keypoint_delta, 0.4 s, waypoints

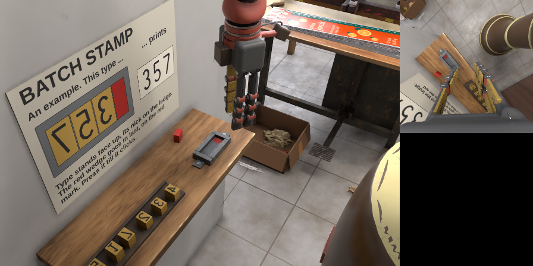R 76 490 611, 1 100 0, 38 0 -93, 44. Camera 1476, 0 67 74, 100 0 0

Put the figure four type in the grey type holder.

R404553439475500483522500515
